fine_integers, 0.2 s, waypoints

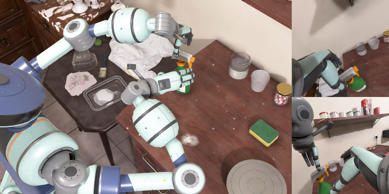R 563 -130 264, 64 43 -63, 69 -69 24, 96, tips 15 -12 123, 21 106 124, 4 106 125, -13 107 122. L 677 -49 255, -1 1 -100, -96 -26 1, 60, tips 15 -10 124, 21 -84 126, 4 -85 125, -12 -85 122. Camera -22 -776 1286, 34 50 -80, 76 -64 -7
56265,-13000,26402,-24692,-11878,-12831,9600,1496,-1199,12308,2111,10567,12423,395,10621,12530,-1255,10670,12162,67704,-4864,25497,24956,-19074,-164,5967,1488,-957,12425,2096,-8385,12560,415,-8464,12534,-1242,-8522,12157

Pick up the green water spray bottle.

56312,-12791,26302,-24664,-11822,-12949,9600,1493,-1193,12310,2113,10562,12425,393,10616,12531,-1256,10666,12164,67680,-5152,25329,25017,-19022,-126,5932,1472,-966,12416,2093,-8380,12562,412,-8493,12530,-1248,-8517,12157
